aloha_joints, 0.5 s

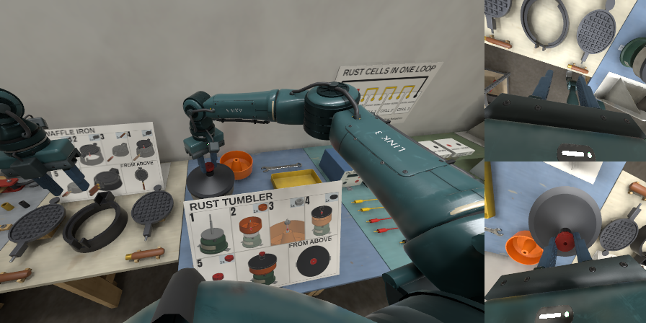R joints 95 9 -103 64 -81 81 -153, 553 -33 222, 1 0 -100, -44 90 0, 32. L joints 119 51 -123 93 -73 80 35, 493 303 290, 1 0 -100, -1 -100 0, 46. Torso joints 459. Base. Head -16 41. Camera 110 -23 615, 73 -21 -65, -27 -96 0
[2.072, 0.885, -2.144, 1.617, -1.267, 1.388, 0.607, 0.42, 1.649, 0.162, -1.799, 1.112, -1.406, 1.407, -2.665, 0.29, 0.459, 0.000, 0.000, 0.000, -0.278, 0.715]

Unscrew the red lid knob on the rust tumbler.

[2.071, 0.885, -2.145, 1.617, -1.268, 1.386, 0.607, 0.42, 1.654, 0.158, -1.810, 1.111, -1.405, 1.404, -2.652, 0.41, 0.459, 0.000, 0.000, 0.000, -0.278, 0.713]
